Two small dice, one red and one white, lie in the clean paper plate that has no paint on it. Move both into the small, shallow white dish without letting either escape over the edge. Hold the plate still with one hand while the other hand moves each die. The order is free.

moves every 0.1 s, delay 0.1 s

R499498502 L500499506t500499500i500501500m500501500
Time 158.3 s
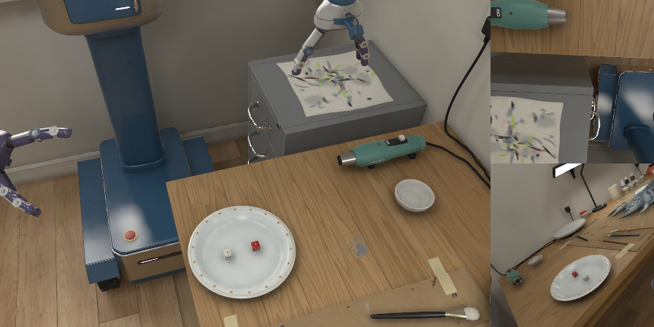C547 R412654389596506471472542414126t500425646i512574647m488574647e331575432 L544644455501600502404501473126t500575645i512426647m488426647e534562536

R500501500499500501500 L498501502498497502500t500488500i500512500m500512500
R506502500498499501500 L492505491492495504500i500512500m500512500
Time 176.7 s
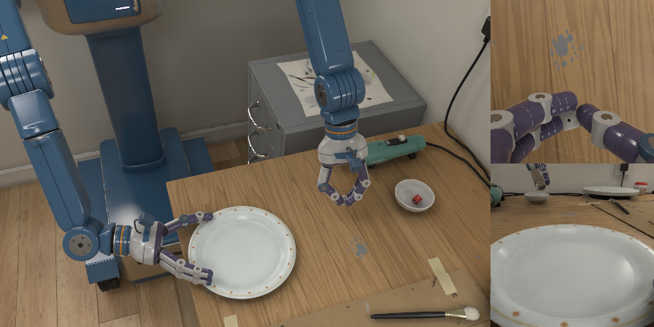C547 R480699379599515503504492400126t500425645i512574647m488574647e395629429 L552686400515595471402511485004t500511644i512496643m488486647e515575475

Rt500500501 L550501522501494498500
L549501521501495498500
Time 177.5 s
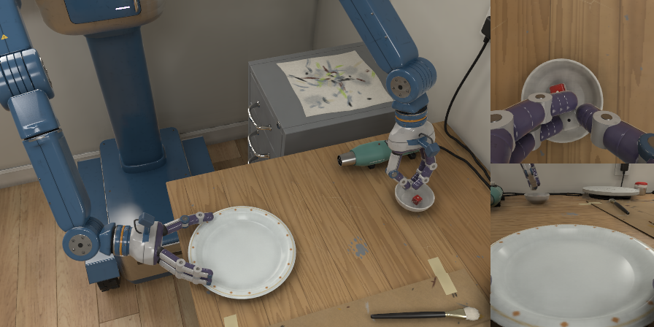C547 R480699379599515503504492400126t500425646i512574647m488574647e395629429 L589691413518595473404511474004t500511644i512496643m488486647e531591484

hold
hold
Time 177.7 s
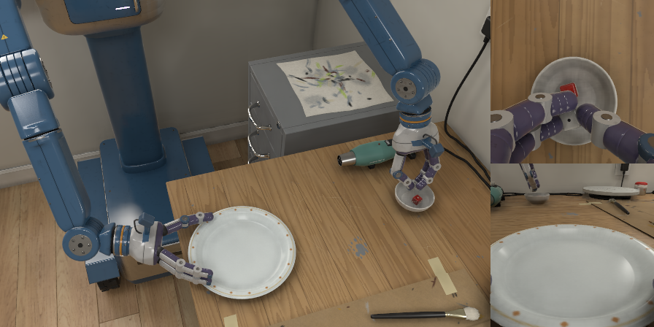C547 R480699379599515503504493400126t500425646i512574647m488574647e395629429 L591692414518595473404511474004t500512644i512496643m488486647e532593484

hold
hold
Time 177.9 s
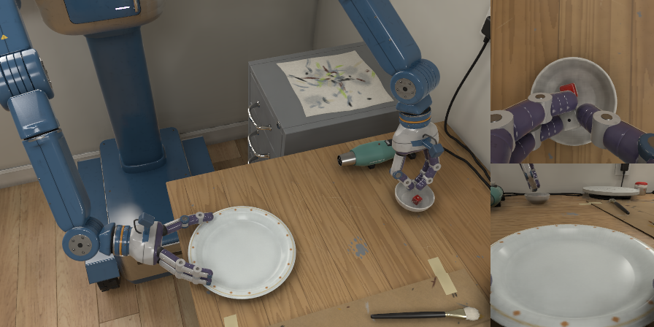C547 R480699379599515503504493400126t500426646i512574647m488574647e395629429 L591692414519595473404511474004t500512644i512496643m488486647e531593483

hold
Rt500501500 L500499505
hold
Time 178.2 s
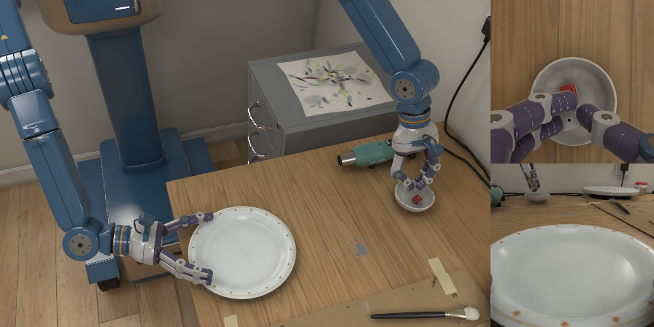C547 R480699379599515503504493400126t500426646i512574647m488574647e395629429 L591692414519595473404512474004t500512644i512496643m488486647e531593483

Rm500499500
hold
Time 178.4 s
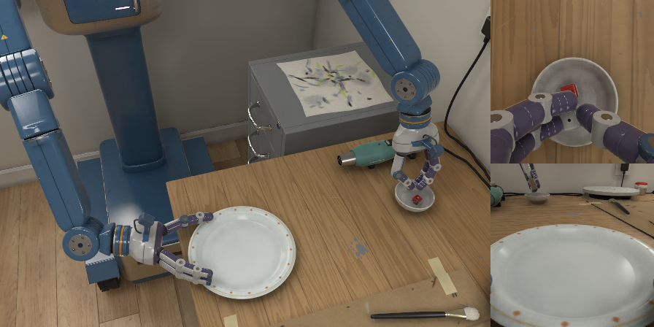C547 R480699379599515503504493400126t500425645i512574647m488574647e395629429 L591692414519595473404512474004t500512644i512496643m488486647e531594483

hold
L501506505
L503514505
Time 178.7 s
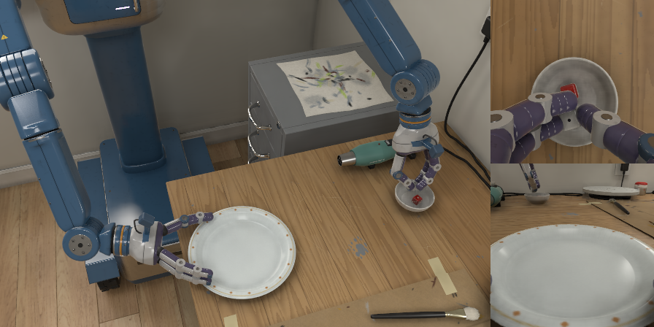C547 R480699379599515503504493400126t500425645i512574647m488574646e395629429 L591692414519595473404512474004t500512644i512496643m488486647e531594483

L501515505
Rt500502501 L499511505
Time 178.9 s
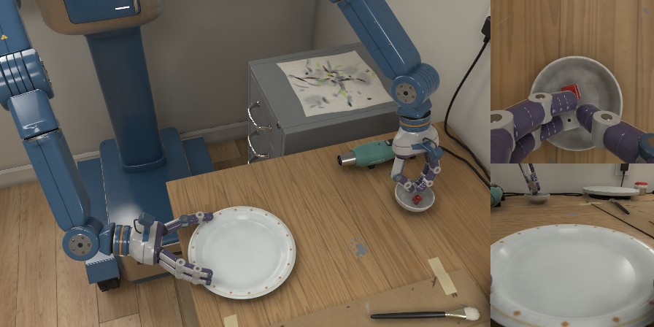C547 R480699379599515503504492400126t500426646i512574647m488574646e395629429 L592695414519595474404512474004t500512644i512496643m488486647e531597482

L498505506
hold
